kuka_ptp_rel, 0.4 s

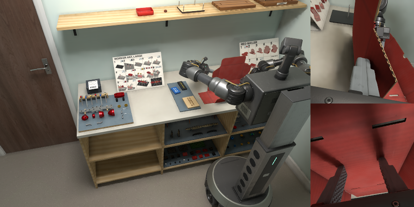R joints 84 37 -113 105 -32 4 64, 487 -111 818, 1 59 -81, -100 1 0, 54. L joints 89 29 -118 70 2 59 -108, 601 74 974, -23 -91 -34, -97 24 0, 0. Torso joints 711. Base. Camera -801 983 2037, 72 -20 -66, -27 -96 0

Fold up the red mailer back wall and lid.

R: GRIP(54.7)
L: PTP_REL {A1 -2.78, A2 -2.95, A3 1.91, A4 -7.97, A5 0.26, A6 0.72, A7 1.31}
L: GRIP(0.4)
